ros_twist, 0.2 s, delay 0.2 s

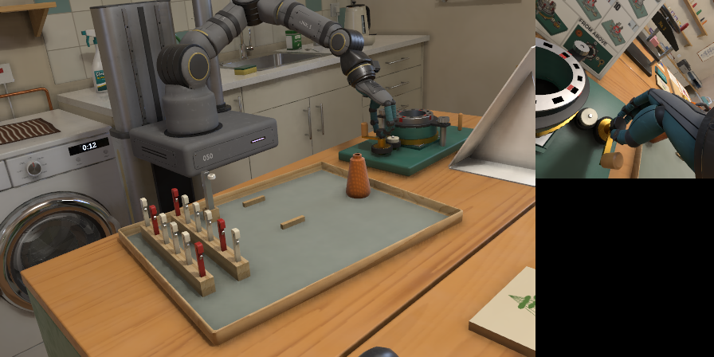R 455 253 945, -1 1 -100, 98 -22 -1, 19, tips 12 22 104, 18 54 105, 4 54 105. Base. Camera 1102 -629 1264, -72 59 -36, 66 75 -9

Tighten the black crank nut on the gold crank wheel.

twist: {linear: {x: 0.004, y: 0.000, z: 0.001}, angular: {x: -0.02, y: 0.03, z: -1.99}}
gripper: {position: 0.005}
thumb: {thumb_x: 0.000, thumb_y: 0.000, thumb_z: 0.000}
index: {index_x: 0.000, index_y: 0.000, index_z: 0.000}
middle: {middle_x: 0.000, middle_y: 0.000, middle_z: 0.000}
cmd_vel: {linear: {x: 0.000, y: 0.000}, angular: {z: 0.00}}
